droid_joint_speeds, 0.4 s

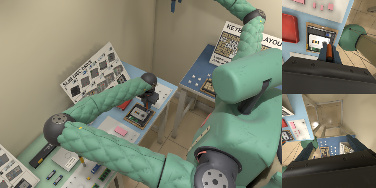R joints -27 87 54 105 94 -116 14, 543 -718 1225, 0 0 -100, 0 -100 0, 110. L joints 93 8 -106 119 -95 75 -165, 477 -187 901, -1 0 -100, -99 10 1, 16. Torso joints 677. Camera 174 535 1978, 27 -57 -78, -90 -44 0

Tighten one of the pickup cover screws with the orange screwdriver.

[0.00, 0.00, 0.00, 0.00, 0.00, 0.00, 0.00, 0.00, 0.01, 0.01, 0.02, 0.02, 0.00, 0.02, 0.23, 0.92, 0.000]
